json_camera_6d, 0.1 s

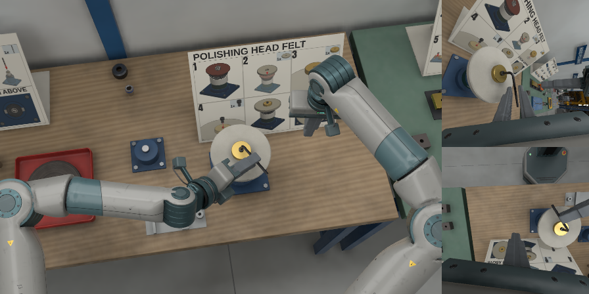R 215 -41 1155, 0 36 93, -100 -4 1, 0. L 77 36 1168, 64 -35 68, 44 -56 -70, 16. Base. Camera 1313, 0 -37 -93
{"right": {"position": [0.215, -0.041, 1.155], "rotation": [-0.041, 0.930, -0.364, -0.999, -0.038, 0.015], "gripper": 0.000}, "left": {"position": [0.077, 0.036, 1.168], "rotation": [-0.631, -0.748, 0.206, 0.438, -0.563, -0.701], "gripper": 0.016}, "base": [0.000, 0.000, 0.000]}

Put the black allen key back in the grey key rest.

{"right": {"position": [0.215, -0.041, 1.155], "rotation": [-0.041, 0.930, -0.364, -0.999, -0.038, 0.015], "gripper": 0.000}, "left": {"position": [0.080, 0.034, 1.171], "rotation": [-0.634, -0.746, 0.203, 0.436, -0.562, -0.703], "gripper": 0.016}, "base": [0.000, 0.000, 0.000]}
